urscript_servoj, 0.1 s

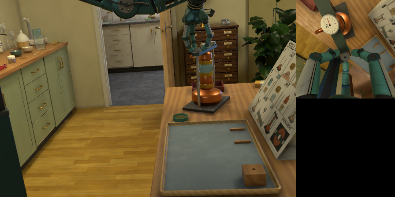R joints 22 58 50 41 -103 102, 633 -151 261, 0 0 -100, -39 -92 0, 35, tips 0 -26 152, 22 13 152, -22 13 152. Torso joints 843. Base. Camera -168 -1184 484, 46 83 -30, 86 -51 -9
servoj([0.3888, 1.0135, 0.8659, 0.7174, -1.8018, 1.7769])
rq_move(195)
set_thumb([0.000, -0.026, 0.152])
set_index([0.022, 0.013, 0.152])
set_middle([-0.022, 0.013, 0.152])
set_torso([0.843])
set_base([0.000, 0.000, 0.0000])

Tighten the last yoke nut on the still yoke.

servoj([0.3826, 1.1606, 0.5416, 0.6950, -1.8639, 1.4219])
rq_move(194)
set_thumb([0.000, -0.027, 0.152])
set_middle([-0.023, 0.013, 0.153])
set_base([0.000, 0.000, 0.0002])
